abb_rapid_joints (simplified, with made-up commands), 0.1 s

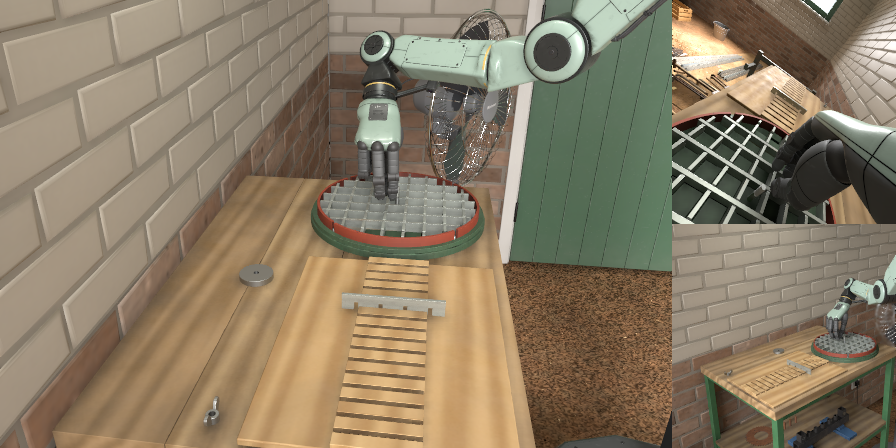R joints 46 34 54 36 -108 -111, 512 -295 65, -2 7 -100, 33 94 6, 8, tips 19 42 149, 31 70 150, 9 70 150, -13 48 79. Torso joints 793. Base. Camera 776 733 514, -14 -88 -44, -99 16 -1
MoveAbsJ [46.3,34.1,54.4,36.3,-107.7,-111.2], v10, fine, tool0;
g_MoveTo 8.3;
Set_thumb [19.5,42.3,148.6];
Set_index [30.6,69.6,149.8];
Set_middle [8.6,69.9,150.0];
Set_ring [-13.4,48.3,79.3];
Set_torso [792.9];
Set_base [0.0,0.0,0.0];

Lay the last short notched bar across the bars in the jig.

MoveAbsJ [43.5,29.8,64.3,36.9,-109.6,-106.1], v400, fine, tool0;
g_MoveTo 8.0;
Set_thumb [19.8,43.0,148.8];
Set_index [30.6,69.7,149.8];
Set_middle [8.6,70.0,150.0];
Set_ring [-13.4,48.4,78.7];
